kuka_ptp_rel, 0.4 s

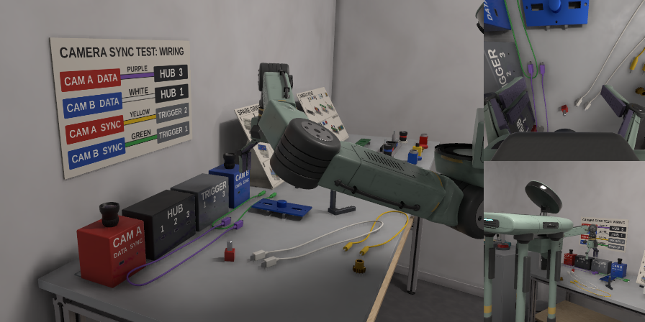R joints -47 108 69 105 -111 -103 30, 674 -72 1016, 5 -1 -100, -100 6 -5, 120. Torso joints 618. Base. Camera 251 922 1330, 43 -87 -25, -89 -45 0

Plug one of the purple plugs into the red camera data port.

PTP_REL {A1 -0.86, A2 -0.39, A3 0.15, A4 -1.13, A5 -1.29, A6 -1.46, A7 -0.62}
